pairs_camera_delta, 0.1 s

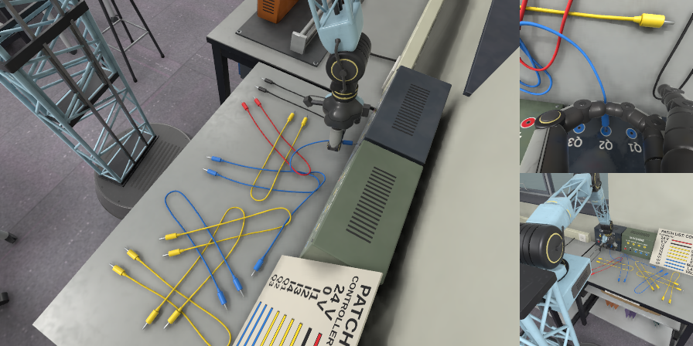R 235 -99 813, 17 53 83, 40 -81 43, 0, tips 0 -12 159, 30 95 176, 0 6 161, -30 95 176. Camera 712, 3 -46 -89

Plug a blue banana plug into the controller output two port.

position x=+5 y=-6 z=-4 rotation rx=-0.1 ry=+0.2 rz=-0.1 grip=+1 thumb thumb_x=+0 thumb_y=+15 thumb_z=-10 index index_x=+0 index_y=+0 index_z=+0 middle middle_x=+0 middle_y=-23 middle_z=-17 ring ring_x=+0 ring_y=+0 ring_z=+0
